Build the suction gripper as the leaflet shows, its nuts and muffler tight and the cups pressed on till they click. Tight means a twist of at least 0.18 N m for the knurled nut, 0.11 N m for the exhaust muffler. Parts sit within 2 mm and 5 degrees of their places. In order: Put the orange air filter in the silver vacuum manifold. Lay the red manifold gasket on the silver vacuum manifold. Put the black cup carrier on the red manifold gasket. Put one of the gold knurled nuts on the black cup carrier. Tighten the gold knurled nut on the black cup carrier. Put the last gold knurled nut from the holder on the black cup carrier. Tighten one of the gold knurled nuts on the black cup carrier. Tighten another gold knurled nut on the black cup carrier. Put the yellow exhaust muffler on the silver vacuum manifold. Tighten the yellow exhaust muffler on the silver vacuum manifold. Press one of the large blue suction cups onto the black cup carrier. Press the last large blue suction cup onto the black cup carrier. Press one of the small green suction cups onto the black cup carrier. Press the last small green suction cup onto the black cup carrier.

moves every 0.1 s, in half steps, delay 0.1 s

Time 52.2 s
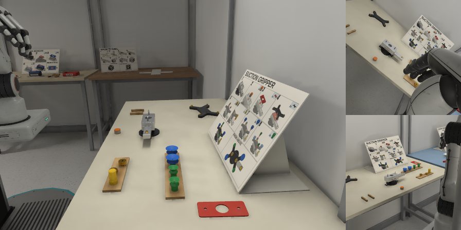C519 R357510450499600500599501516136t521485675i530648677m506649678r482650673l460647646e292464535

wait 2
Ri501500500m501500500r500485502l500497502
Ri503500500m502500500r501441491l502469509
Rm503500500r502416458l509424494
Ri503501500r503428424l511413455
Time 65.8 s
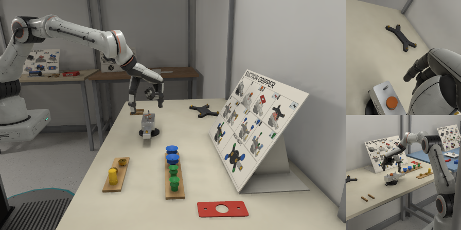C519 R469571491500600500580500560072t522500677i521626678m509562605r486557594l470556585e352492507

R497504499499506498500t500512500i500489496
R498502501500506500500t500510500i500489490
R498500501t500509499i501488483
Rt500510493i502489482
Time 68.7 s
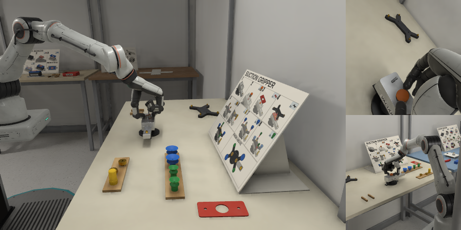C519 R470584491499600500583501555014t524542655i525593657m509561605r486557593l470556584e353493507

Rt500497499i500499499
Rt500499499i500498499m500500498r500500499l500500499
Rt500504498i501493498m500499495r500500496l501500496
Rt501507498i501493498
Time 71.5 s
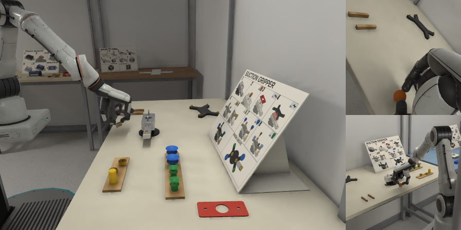C519 R436593494500600499584501555009t524544655i526585657m509564589r485561579l469560572e332476513

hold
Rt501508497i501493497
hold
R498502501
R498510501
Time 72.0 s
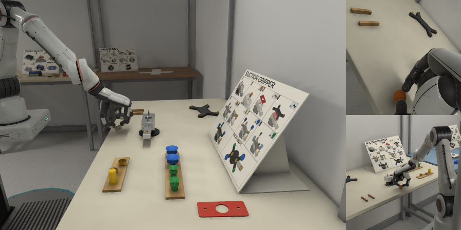C519 R436595495499600499584501555009t524545655i525585657m509564589r485561579l469560572e333476512

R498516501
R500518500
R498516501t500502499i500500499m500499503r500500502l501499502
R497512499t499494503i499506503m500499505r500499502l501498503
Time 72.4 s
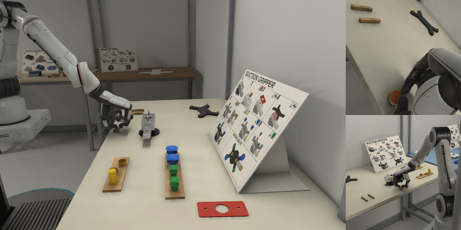C519 R436598494499600499584501555000t525552652i526579654m509564589r485561579l469560572e334477511

Rt499492504i499508503r500499502
Rt499491504i499506502r500499502l500499502
Rt499491504i499505500
Rt500490504
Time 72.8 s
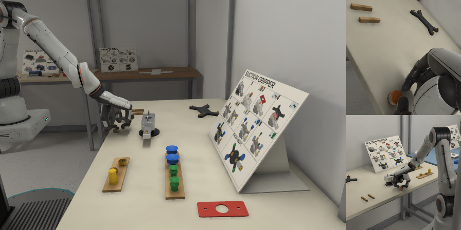C519 R436598494499600499584501555004t524550651i525587657m509563593r486559583l469558575e335477511

Rt499485506i499507500m500499503r500499503l501500502
Rt499484505i499508500m500499507r500499506l500500504
Rt499483505m500500508r500499506l500501504
Rt499483505m500500508r500499506l500500502
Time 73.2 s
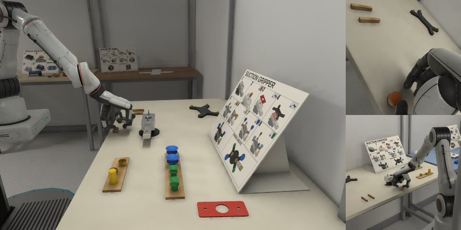C519 R436598494499600499584501555016t524542652i524596657m509562598r486558587l469558578e335477511

Rt500484505r500499504l501500502
Rt500486505m500499503r500500503l501500502
Rt500501501r500500502l500500502
Rt500509499m500500501r500500502l500499502
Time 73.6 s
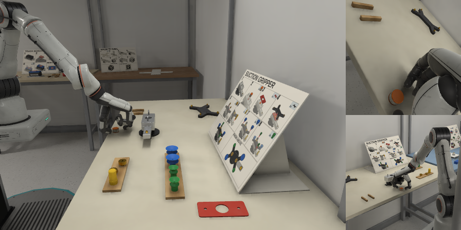C519 R436600494499600499584501555034t523524657i524597656m509562605r486557592l469558581e335478511

Rt500510498
Rt500507498l501499501
Rl501499501
R498494501
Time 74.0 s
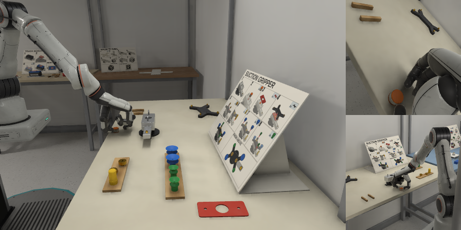C519 R436600494499600499584501555023t523535655i524597656m509562605r486557594l469557583e335478511

R498488501l501499501
R498478501l501499501
R498468501
R498454501
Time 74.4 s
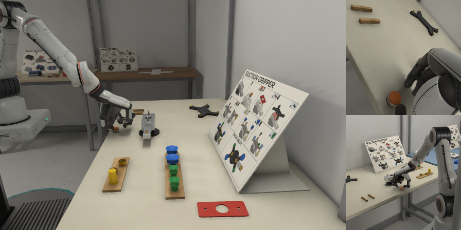C519 R436595495499600499584501555022t523536654i524597656m509562605r486557594l470555584e333477512

R497436499
R497420499
R499410498
R500422500
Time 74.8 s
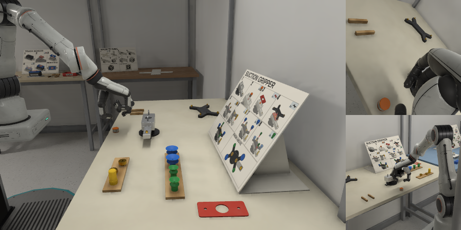C519 R436582494500600499584501555022t523536654i524597656m509562605r486557594l470555584e329474514

R500456500
hold
hold
hold
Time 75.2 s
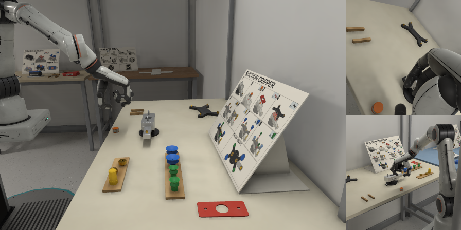C519 R436574494499600499584501555022t523536654i524597656m509562605r486557594l470555584e326472516

Rt500499501i500501502
Rt501493509i499509511m499502508
Rt500477520i501527521m498513541
Rt501462520i504542518m498550566
Rt500459512i508535509m500581560
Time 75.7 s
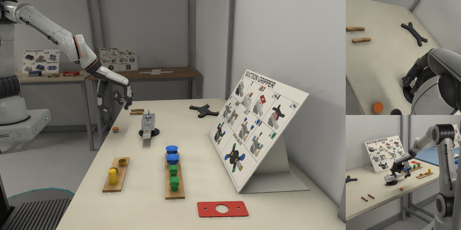C519 R436574494499600499584501555049t524522670i523617674m507566632r486557594l470555584e326472516

Rt498472502i507518501m501573531
Ri507509498m502536505
Rt498494498m502513499
hold
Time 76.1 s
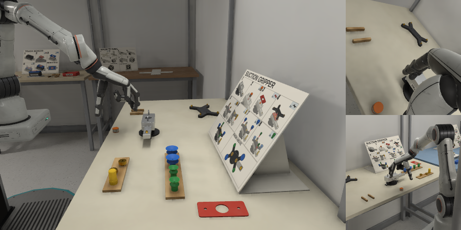C519 R436574494499600499584501555136t522486676i532645678m508644678r486557594l470555584e326472516

Rt499504501i501501500m500498500
R496502501t500508501i500497499
R494508502i500496499m500494500
R493512500502500499500t500510500i500491499m500492500
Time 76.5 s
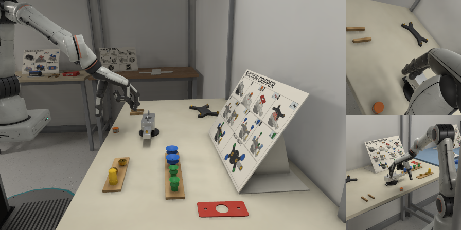C519 R436575494499600499584501555131t522491676i534642678m509643678r486557594l470555584e326472516

R493512500i500494500m500488500
R491512501501500497500t499510500i500491500m500487500
R492512503t500512500i500488500m500487500
R494512502t500514500i500487500m500488500
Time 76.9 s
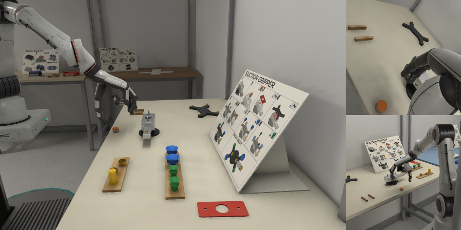C519 R434578495501600500583500555109t521501676i534633678m509630678r486557594l470555584e326472516

R494512502t500513500i500486500m500488500
R493514500502500499500t500512500i500486500m500488500
R493514500t500511500i500487500m500488500
R494512502t500510500i500488500m500488500
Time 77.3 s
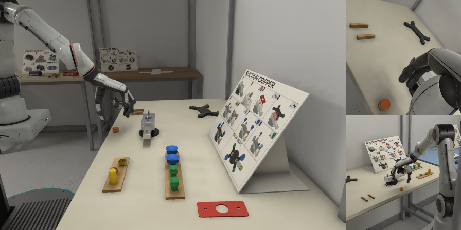C519 R434581495501600500584499555076t521517676i534614678m509615678r486557594l470555584e326472515

R492512503t500509500i500489500m500488500
R494508502t500509500i500489500m500489500
Rt500509500i500496500m500495500
Rt500508500i500496500m500496500
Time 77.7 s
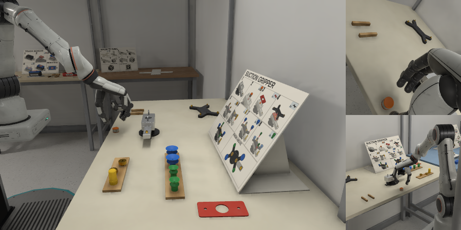C519 R433583495501600500584499555050t521529676i534600678m509600678r486557594l470555584e326472515

Rt501500500i500499500m500499500r500500499
Rt500499500i500500501
R497504502t500499500i500501500
R493526505t500506499i500498499m500498499r500500499l500500499
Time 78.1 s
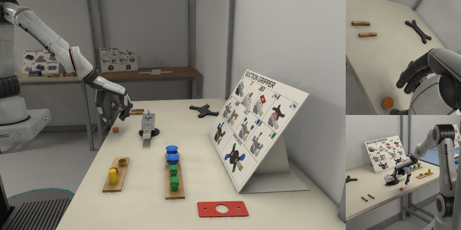C519 R433583495501600500584499555046t522532676i534600678m509598678r486557594l470555584e326472515

R491546508t500502500i500498500m500499500r500501500l500500501
R493550507t500502500i500498500l500501500
R495540503501500497500t500506499i500496500m500497500r500501497l500501498
R497522499t500501500i500499500m500499500r500499500l501500500
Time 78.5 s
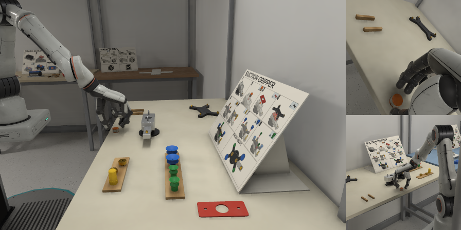C519 R432593496501600501584499555041t522535676i534597678m509597678r486558594l470556584e328474514

Rt500505499i500498499m500498499r500500498l501500499
Rt499497501i500502501m500503501r500500502l500499502
Rt500500501i500498501m500498501r500500501l500500501
Rt500502501i500497501m500497501
Rt500504500i500494500m500495500
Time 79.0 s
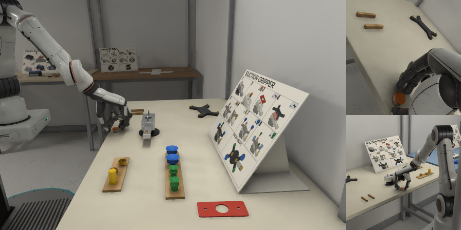C519 R432595496502600501584498555038t521537676i534596678m509597678r486557593l470555584e329474513

Rt500505500i500493500m500494500
R498498501t500504500i500493500m500495500
Rt500504500i500493500m500495500
Rt500504500i500493499m500495500
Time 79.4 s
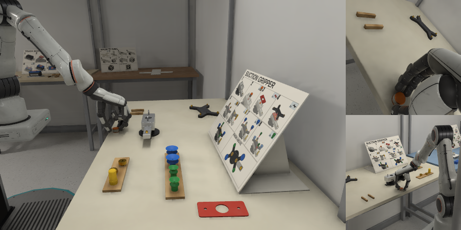C519 R432595496502600501584498555025t522542677i534588679m509589678r486557594l470556584e329474513

Rt500499500i500498499m500495500
Rm500494500
Rt500506499i499497499m500499499
Rt501512497i499494499m500498498r500501496l500501497
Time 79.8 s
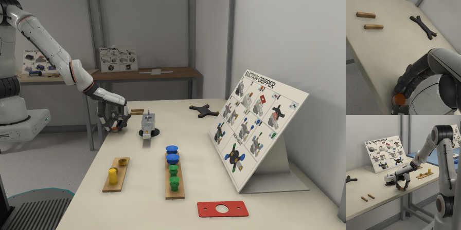C519 R432595496502600501584498555022t522541677i534584678m509584679r486557594l470556584e329474513

Rt500511497i499495499m500499498r500500496l501501496
Rt501510497i499494498m500497498r500500496
R498498501t501510498m500496498r500500496l501501496
R498494501r500500496
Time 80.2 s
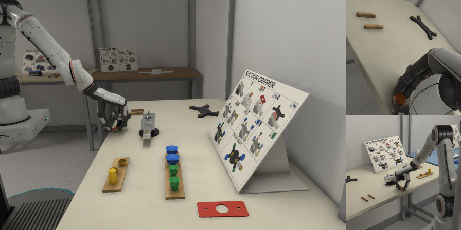C519 R432595496502600501584498555019t521544676i534584678m509586678r486557590l470557581e329474513

R498488501r500501496l500501497
R500482500t502511497i499494498r500501496l500501497
R502474499m500495498r500501496l500501497
R515458497500498500500t502512497r499501496l500501497
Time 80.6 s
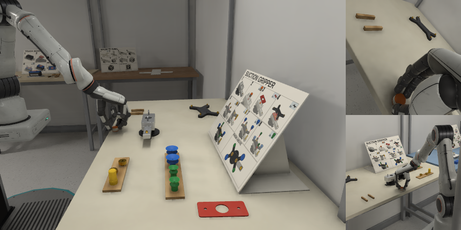C519 R432592496502600501584498555019t521544677i534584678m509585678r486558584l470558576e328473514

R534446496501496502500i499493498r499501497l500501497
R560440492501492502500t502513497r499501497l500501497
R578442490500490500500i498492498r500502498
R589444487500488500500t502514497m499494498
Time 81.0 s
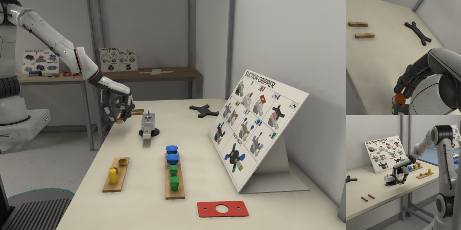C519 R439582495502600501582498558019t521544677i534584678m509585678r486559581l469559573e331475513

R590446489500488500500r500502499
R587456489499488498500t502514496
R582468489501490497500
R560496492501492497500
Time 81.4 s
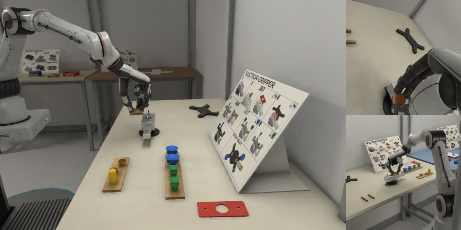C519 R459571492501600501576499565019t521545677i534584678m508585678r486561579l469560572e345486508

R537522497
R516522499501498497500
hold
hold
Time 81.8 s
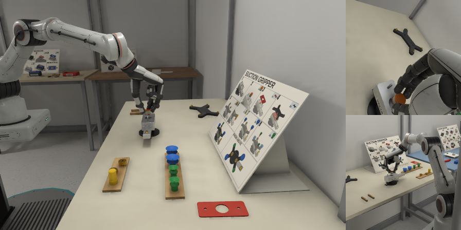C519 R469573491500600501573499569019t521545677i534584678m508585678r486561579l469560572e354495505

hold
R498512501499500498500
R499524503
R499524503
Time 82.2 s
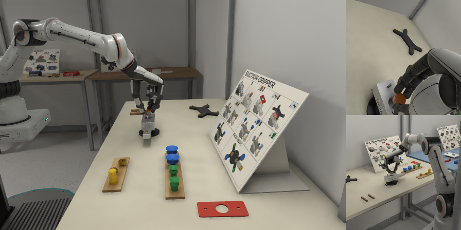C519 R469574491501600501573498569019t521545677i534584678m508585678r486561579l469560572e354495505

R499516503
hold
R497502499
hold
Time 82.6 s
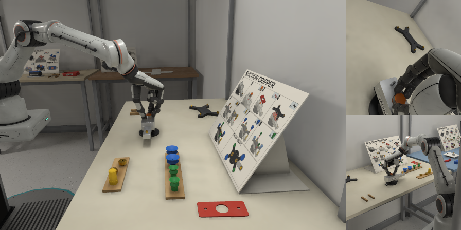C519 R469578491501600501573498569019t522545677i534584678m508585678r486561579l469560572e355496505

hold
hold
Rt501510498i499493498m500496499
Rt500503499i500498499m500499499
Rt500499500i500501500m500501500
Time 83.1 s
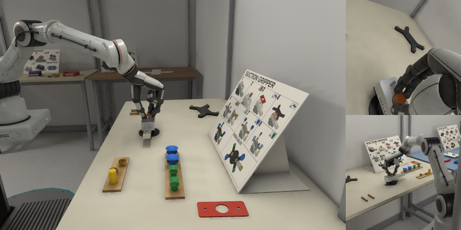C519 R469578491501600501573498569019t522545676i534584679m508585678r486561579l469560572e355496505

R499500498t500499500
Rt500498500i499502500m500502500
Rt500497500i500502500m500502500
Rt500493500i500507500m500506500r500499502l500499502
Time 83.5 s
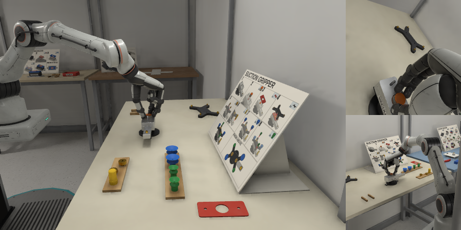C519 R469578491501600501573498569022t522544676i534586679m508587678r486561579l469560572e355496505

Rt499490500i500511499m500508499
Rt499490500i500508499m500506499r500497509l501497507
Rt499492501i500503500m500503500r500498506l501498504
Rl501498508
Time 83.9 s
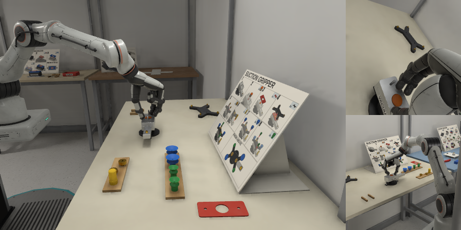C519 R469578491501600501573498569039t521536676i534596678m508595677r486559583l469558575e355496505

Ri500499500r500500503l501499506
Rt500499500l501499506
Rt501500500r500500503
Rt501501500r500500503
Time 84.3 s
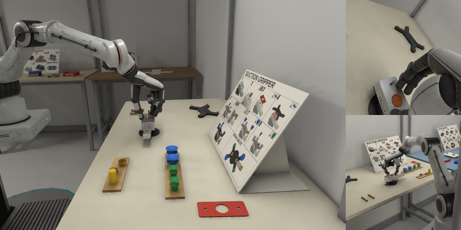C519 R469578491501600501573498569042t521533677i534595678m508596678r486558589l470556583e355496505

R498498501r500500503
R497492502t501502500r500500503
R498482504r500499502
R498458501t500503500
R498440501t500504500
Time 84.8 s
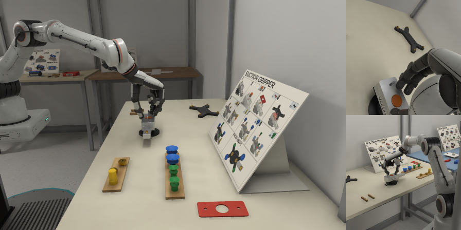C519 R469577491501600501573498569040t522534677i534595678m508596678r486557593l470555585e354496505

R498456501
R497484502
R498500501
hold
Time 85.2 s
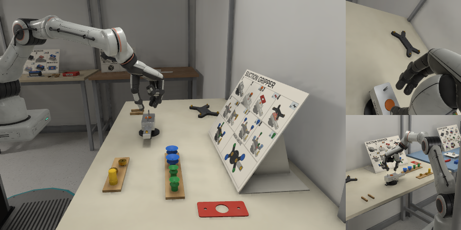C519 R469569491502600501573498569036t522538677i534595678m508596678r486557594l470555585e353494506

hold
Rt499494501i499508502m500494497
Rt499478503i496524504m499477480
Rt499460501i495541501m499470457
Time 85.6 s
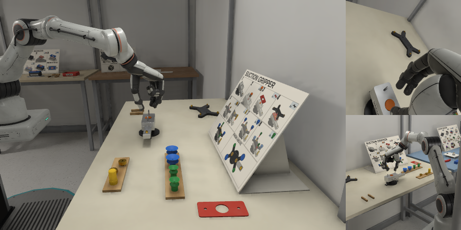C519 R469569491501600501573498569039t521535677i533600679m508592676r486557594l470555585e354494505

Rt501456498i493542497m500474441
Rt501467496i492529495m501489451
Ri493513496m501496476
Rm501499492
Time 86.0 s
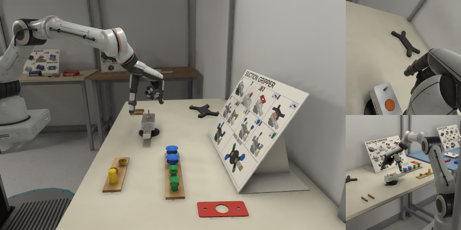C519 R469569491502600501573498569095t522487676i524646677m508561612r486557594l470555585e354494505

Rm501501496
hold
R491498501m500501497
R468498500
